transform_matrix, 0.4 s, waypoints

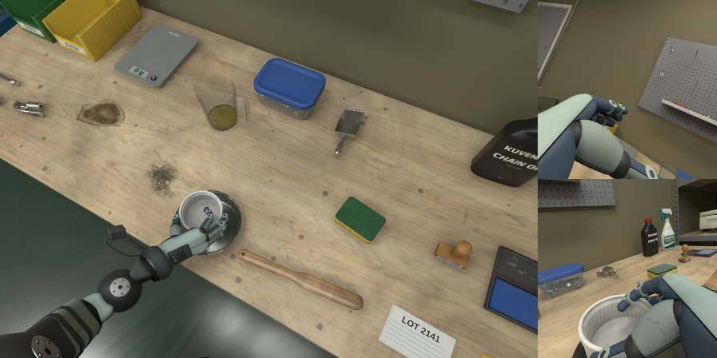R 481 -292 93, 82 -31 -48, -28 -95 15, 64, tips 13 -6 104, 17 54 103, 3 87 106, -10 84 104. L 433 81 338, 28 -96 -10, -92 -24 -30, 81, tips 13 10 103, 18 -89 104, 3 -89 105, -11 -90 102. Camera 196 -383 732, 44 -9 -89, -28 -96 -4
right matrix: 0.500 -0.278 0.820 0.481 -0.013 -0.949 -0.314 -0.292 0.866 0.146 -0.479 0.093; gripper: 0.064; thumb: 0.013 -0.006 0.104; index: 0.017 0.054 0.103; middle: 0.003 0.087 0.106; ring: -0.010 0.084 0.104
left matrix: -0.266 -0.923 0.279 0.433 -0.175 -0.238 -0.955 0.081 0.948 -0.303 -0.098 0.338; gripper: 0.081; thumb: 0.013 0.010 0.103; index: 0.018 -0.089 0.104; middle: 0.003 -0.089 0.105; ring: -0.011 -0.090 0.102

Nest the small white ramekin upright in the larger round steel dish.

right matrix: 0.544 -0.279 0.791 0.478 -0.027 -0.948 -0.316 -0.293 0.839 0.150 -0.524 0.061; gripper: 0.049; thumb: 0.012 0.024 0.104; index: 0.017 0.055 0.103; middle: 0.004 0.058 0.104; ring: -0.010 0.081 0.105
left matrix: -0.267 -0.922 0.279 0.433 -0.176 -0.238 -0.955 0.081 0.948 -0.304 -0.099 0.338
